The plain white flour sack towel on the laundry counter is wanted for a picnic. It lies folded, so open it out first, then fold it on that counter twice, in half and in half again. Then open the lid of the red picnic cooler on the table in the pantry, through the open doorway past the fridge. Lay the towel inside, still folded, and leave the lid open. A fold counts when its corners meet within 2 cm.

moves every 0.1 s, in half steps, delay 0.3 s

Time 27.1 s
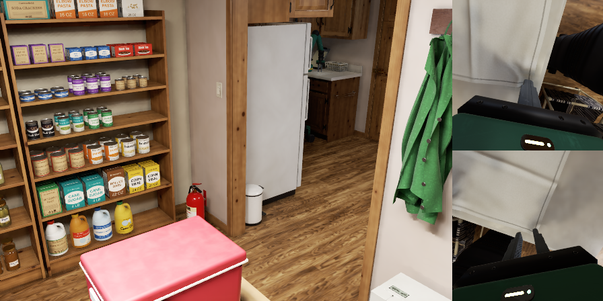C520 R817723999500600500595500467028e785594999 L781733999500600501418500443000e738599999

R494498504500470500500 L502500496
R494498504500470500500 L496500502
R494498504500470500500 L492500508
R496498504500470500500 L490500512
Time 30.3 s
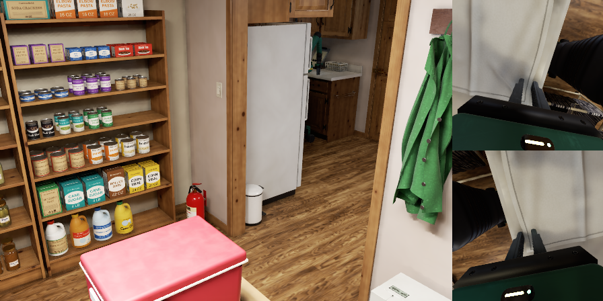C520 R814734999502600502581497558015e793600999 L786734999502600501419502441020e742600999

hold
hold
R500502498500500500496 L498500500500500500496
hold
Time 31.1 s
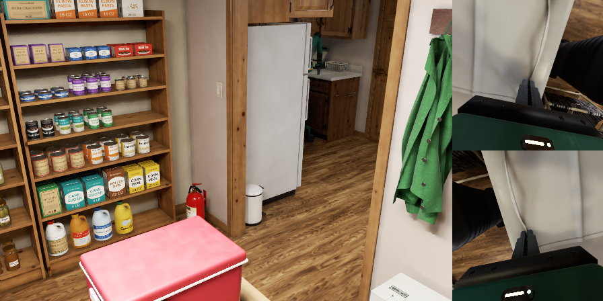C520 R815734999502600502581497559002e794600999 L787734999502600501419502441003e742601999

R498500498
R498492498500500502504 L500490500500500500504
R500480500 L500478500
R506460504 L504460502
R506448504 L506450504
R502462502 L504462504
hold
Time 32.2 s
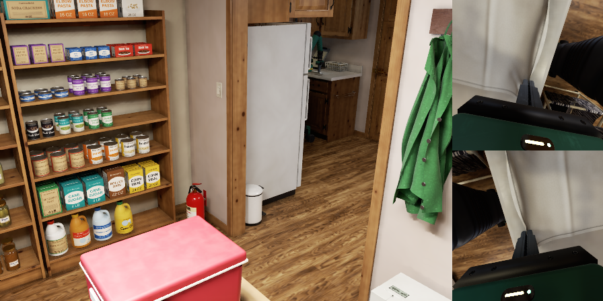C520 R816725999502600502581497559002e791597999 L788725999502600501419502441003e737597999

hold
R496456498 L496456500
R494412498498502500500 L496414500500500502500
R492392496 L492392498500502502500
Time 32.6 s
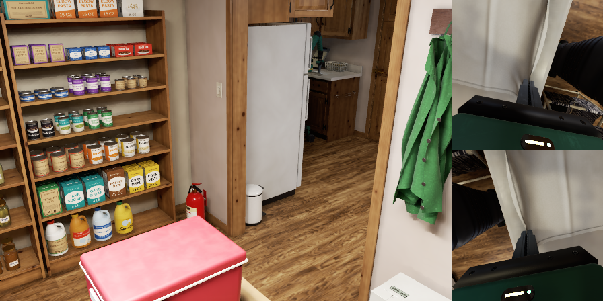C520 R817726999501600502581498559002e791597999 L789725999502600501419502441003e737597999

R490394494498502502500 L490394496
R492396496 L492396498498502502500
R494396496496502502500 L494396500498502504500
R492396494 L492396496
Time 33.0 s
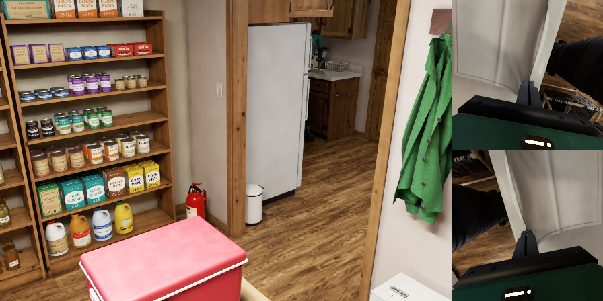C520 R816711999502600501582498558002e784591999 L788711999501600501419502442003e728591999

R488396492498500502500 L488396492
R484396488 L484396490
R484396486 L482396488
R486400488 L484400488
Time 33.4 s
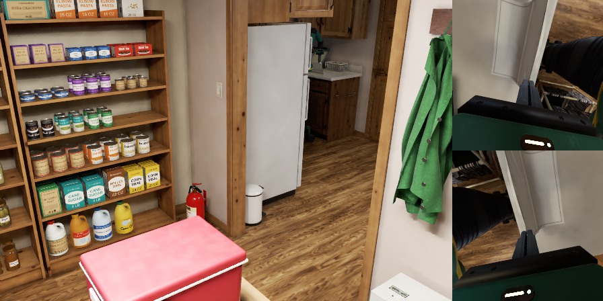C520 R814687999501600500582499557002e771586999 L787687999501600501418501443003e716586999

R486408490 L486408490
R488424490 L488424492
R490442492 L490442494
R494466496 L494466496
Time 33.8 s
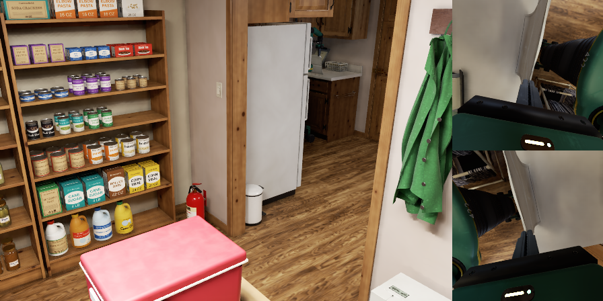C520 R811668999501600501582499557002e764584999 L784668999501600501418501443003e710584999

R498486498
hold
hold
hold
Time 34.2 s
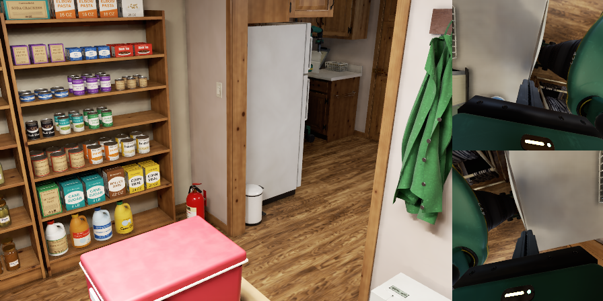C520 R809656999501600500582499557002e761584999 L782656999500600500418500443003e708584999

hold
hold
R518528512 L518526514
R538558526 L538556528
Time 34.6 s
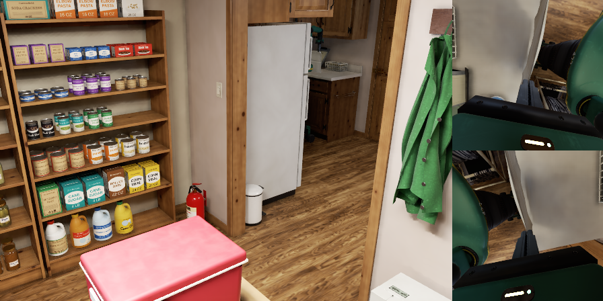C520 R810656999500600500582500557002e761584999 L782656999500600500418500443003e708584999

R552570538 L552570538
R556568540500500500500 L556566540
R556560538 L556560540
R556554538 L556554540
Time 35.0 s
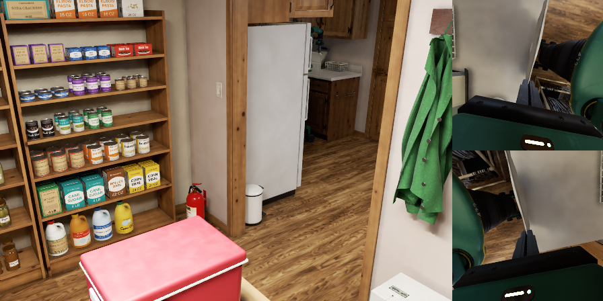C520 R813662999500600500582500557002e767585999 L785662999500600500418500443003e712585999

R558552542 L558552542
R562552544 L560552544
R564554542 L562552544
R562554542 L560552544
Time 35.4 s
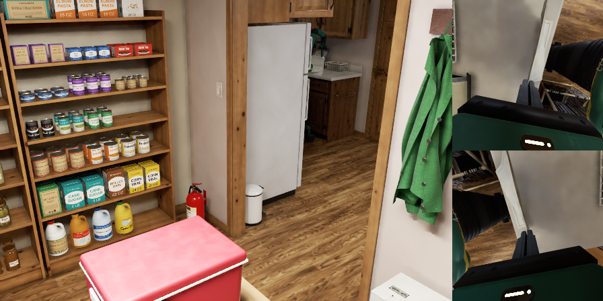C520 R826676999499600499582501557002e781589999 L798676999499600500418499443003e725589999

R560552542 L560552542
R558552540 L558552542
R552558536 L552558538
R540564528 L540564530
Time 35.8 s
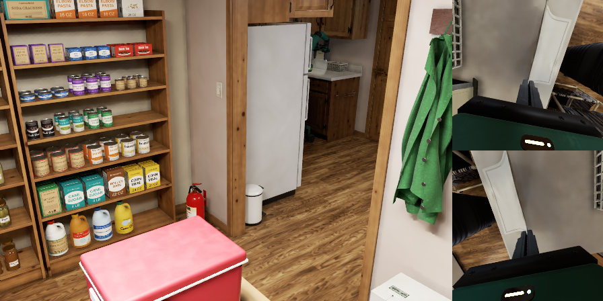C520 R839688999499600499582501557002e795599999 L811687999499600500418499443003e738599999

R504564502 L502564504
R466562476 L464562476
R444556458 L442556458
R438554454 L436554454e478482500
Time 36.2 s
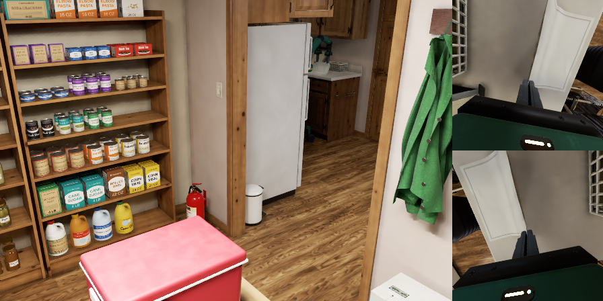C520 R850700999499600499582501557002e804611999 L823700999499600500418499443003e750611999

R442558456 L440558458e484488502
R448560462 L446560464
R454552468 L456552470
R462540472 L462542474
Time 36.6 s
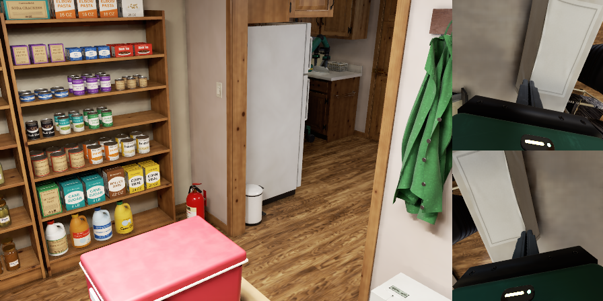C520 R841714999500600500582500557002e802607999 L813714999500600501418501443003e746607999

R476520482 L476522484
hold
hold
R500498500
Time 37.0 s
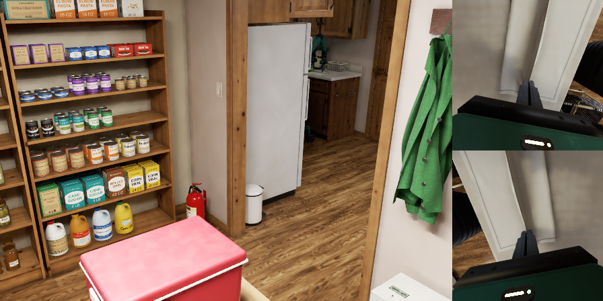C520 R831726999500600500582500557002e800605999 L804726999500600500418500443003e745606999

hold
hold
hold
R484490486 L484490488
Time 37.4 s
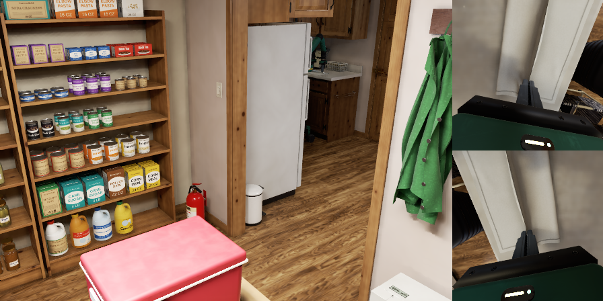C520 R830727999500600500582500557002e800605999 L803727999500600500418500443003e745606999

R470484476 L468484476
R460484470 L458486470500502500500
R456492468 L456492470
R458500470 L458500470
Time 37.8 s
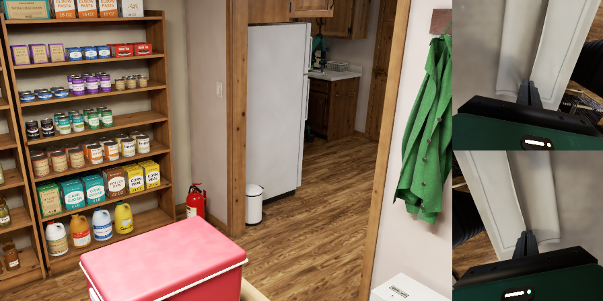C520 R828726999500600500582500557002e799604999 L801726999500600500418500443003e744605999

R460502472 L460504472
R466502476 L466504476
R472502480 L472500482
R482500488 L482498488
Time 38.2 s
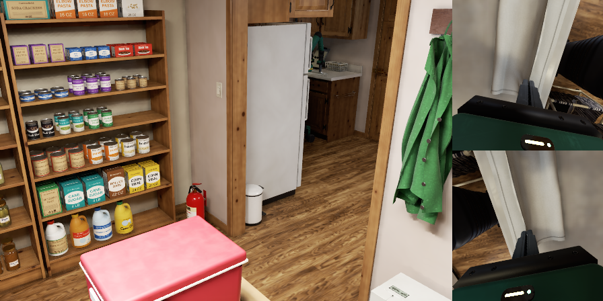C520 R820725999500600500582500557002e794599999 L792725999500600500418501443003e739600999

hold
hold
hold
hold
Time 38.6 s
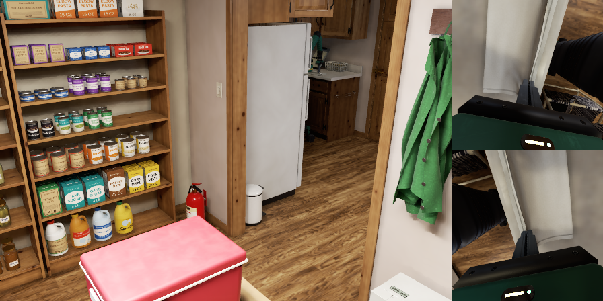C520 R815726999500600500582500557002e791597999 L787726999500600500418500443003e737598999

hold
R498506496502502500500 L498508498
R496516496 L498516498
R496520498 L498520500
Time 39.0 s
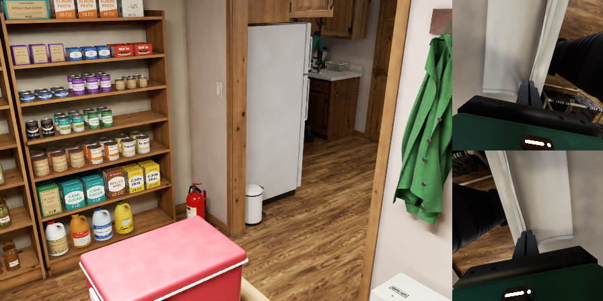C520 R815726999500600500582500557002e792597999 L787726999500600500418500443003e737598999

R496520498 L498520500
R496518496 L496518498
R498516496 L496516496
R498508498 L496508498
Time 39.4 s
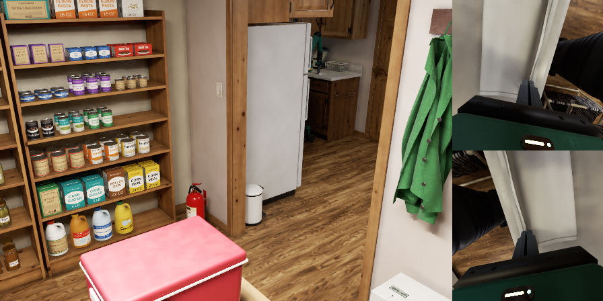C520 R814730999500600501583500556002e793598999 L787730999500600500418500443003e739599999

R498502498500500500528 L498502498500500500528
R496498496 L496498498
R492498494 L492496494
R488496494 L490496492
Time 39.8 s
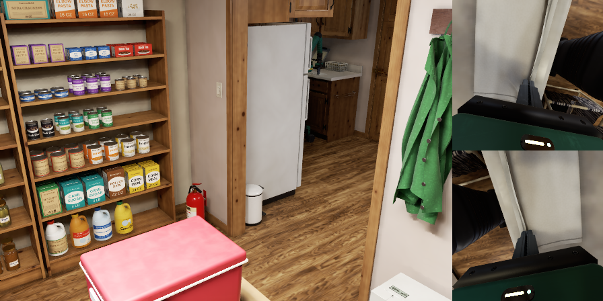C520 R814733999500600501583500556002e794600999 L787733999500600500418500443004e741601999

R486496492 L488496492
R490494492 L488496492
R492492494 L492492494
R496480498 L496480496
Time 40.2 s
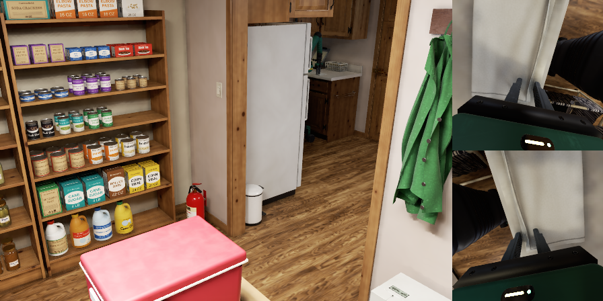C520 R813733999500600501583500556030e794600999 L786733999500600500418500443031e741600999

R498466498 L498466498
R498452498 L498452500
R498448498 L498448498
R498464500 L498466498
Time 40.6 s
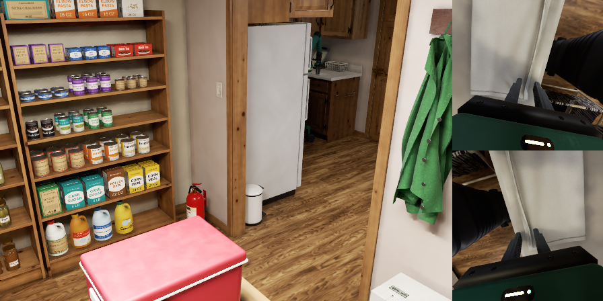C520 R812730999500600501583500556030e792598999 L784730999500600500418500443031e739599999

L498486498
hold
hold
R498498498
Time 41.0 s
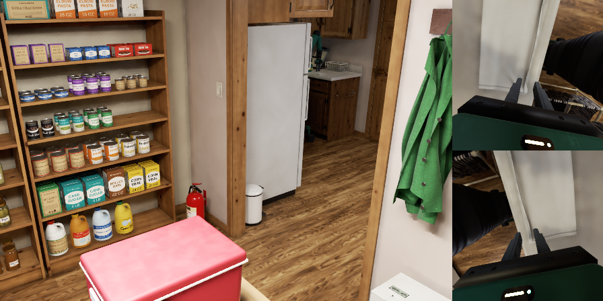C520 R811722999500600501583500556030e788594999 L784722999500600500417500443031e733595999

hold
L498498498
Re516504492
Re528508482
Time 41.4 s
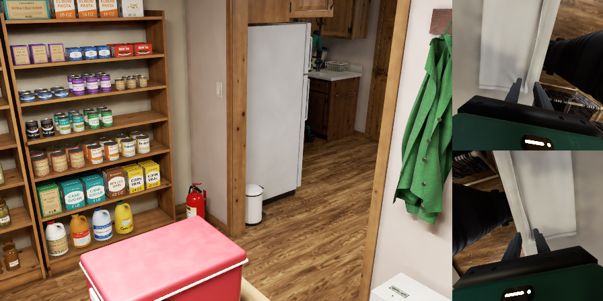C520 R812722999500600500583500556030e788594999 L784722999500600500418500443031e733595999

Re534510476
Re536512476
Re538514476
R494498510500508500505e530514488 L492494506
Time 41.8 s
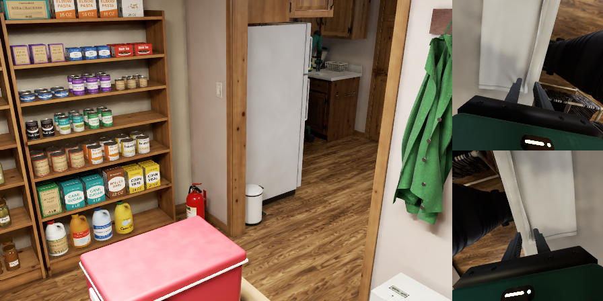C520 R812722999500600500583500556030e791595999 L784723999500600500418500443031e733595999

R488498528500522498500e512512512 L482488516
R484496542500532498500 L472482524
R480494546500536498500 L468482526
R480496546500536498500 L470482526
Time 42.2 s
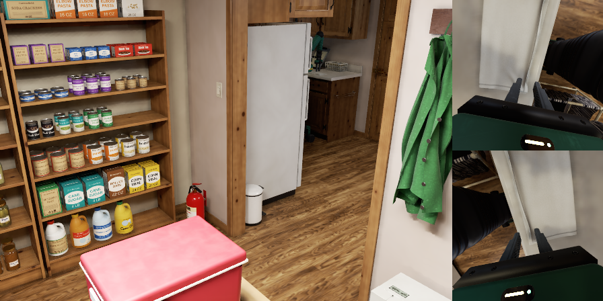C520 R811722999500600500585500553035e797597999 L784722999500600500418500443031e733595999

R482496544500534500500 L470482526
R484496544500534500500 L470480526
R484498544500536498500 L472480526500500500500
R482496544500536498500 L472482524
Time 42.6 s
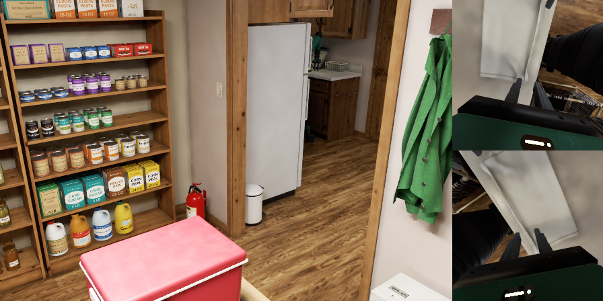C520 R808722999501600500596499529035e796599999 L778718999500600500418500443031e727592999

R482496544500534498500 L470482524
R482496544500534498500 L470482524
R482496544502534498500 L472480524
R484496544502534498500 L472480524
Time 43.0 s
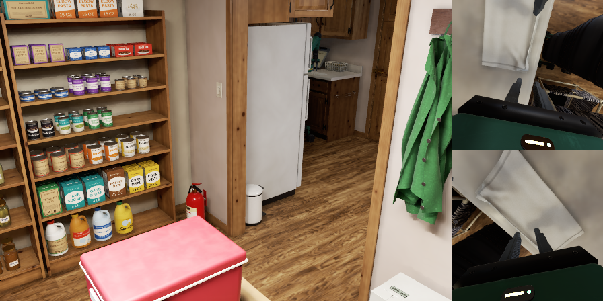C520 R804722999502600499600498503035e794601999 L772715999500600500418500443031e721590999

R484496544500536498500 L470482524
R484496544500536498500 L470482524
R484496542500534498500 L472482526
R482498542502534498500 L472480524
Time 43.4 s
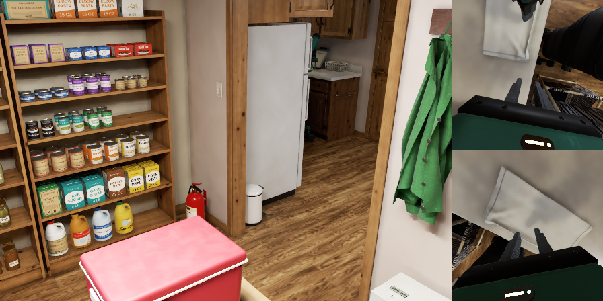C520 R801722999502600498597497477035e792604999 L766711999500600500418500443031e717588999

R484498542502534498500 L472480524
R484496542500534498500 L472482524
R484496544500534500500 L472482524
R484496544502534498500 L472480524
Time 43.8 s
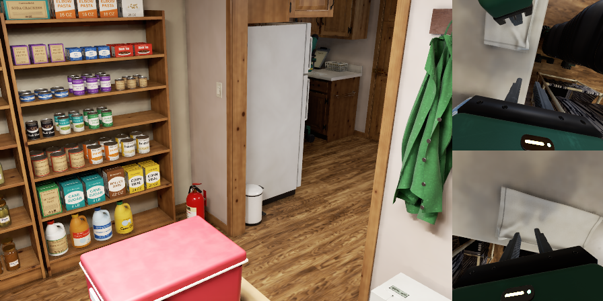C520 R798722999503600497588496453035e789608999 L760708999500600500418500443031e713587999

R484496542502536498500e490526528 L472480524
R482496542502536498500e498532528 L472482522
R482496542500534498500e502536528 L472482522
R488496532500526500500e500530522 L478484518
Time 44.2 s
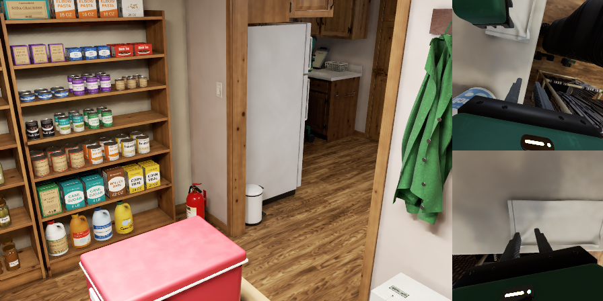C520 R794721999503600496573495432035e785613999 L754705999500600500417500444031e710586999

R494498514e500516510
hold
R500496496502500500500 L500496496
hold
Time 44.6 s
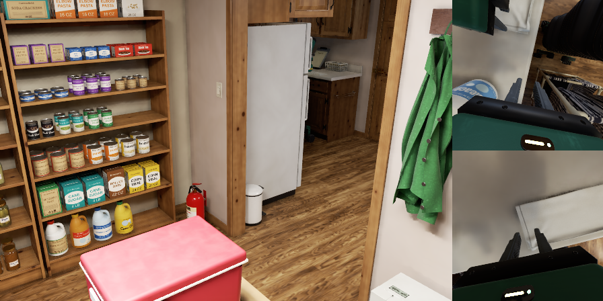C520 R792721999503600495556494417035e785620999 L749702999500600500418500443031e708585999

hold
hold
R500498496
R502498496 L500498496
